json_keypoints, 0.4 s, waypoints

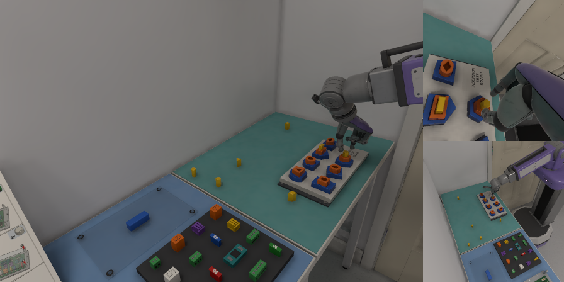R 500 -118 822, 6 1 -100, -50 -87 -4, 10, tips 15 26 123, 15 69 123, 7 34 79, -8 30 71, -17 30 62. Base. Camera 280 704 1272, 63 -62 -47, -72 -69 -6
{"arm": {"points": [493.4, -119.4, 942.1, 507.6, -105.2, 822.8, 492.6, -131.1, 821.7], "thumb": [14.9, 26.5, 122.5], "index": [14.9, 68.8, 123.0], "middle": [6.8, 34.0, 79.4], "ring": [-8.0, 29.7, 70.9], "little": [-17.4, 30.2, 62.3]}, "base": [0.0, 0.0, 0.000]}

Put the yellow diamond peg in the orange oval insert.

{"arm": {"points": [493.5, -119.1, 944.5, 507.9, -104.7, 825.3, 492.6, -131.2, 824.2], "thumb": [14.7, 26.3, 122.6], "index": [15.1, 68.0, 122.8], "middle": [6.3, 35.7, 85.3], "ring": [-8.2, 31.4, 75.7], "little": [-17.5, 31.9, 65.6]}, "base": [0.0, -0.5, 0.000]}
